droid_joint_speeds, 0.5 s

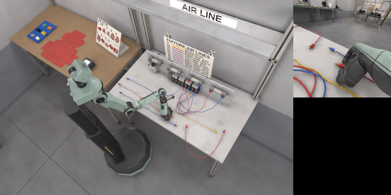R joints -1 17 79 -43 -107 139, 563 -165 -2, 29 -33 -90, -75 -66 0, 12, tips 22 35 129, 23 78 130, 8 53 90, -13 49 79. Torso joints 745. Base. Camera 254 -1001 1925, 9 51 -86, 90 -41 -15

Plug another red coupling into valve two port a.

[0.00, 0.00, -0.01, 0.00, 0.01, 0.01, 0.95, 0.002, 0.010, -0.001, 0.003, -0.011, 0.001, 0.000, 0.000, 0.000, 0.000, 0.000, 0.000, 0.000, 0.000, 0.000, 0.000]
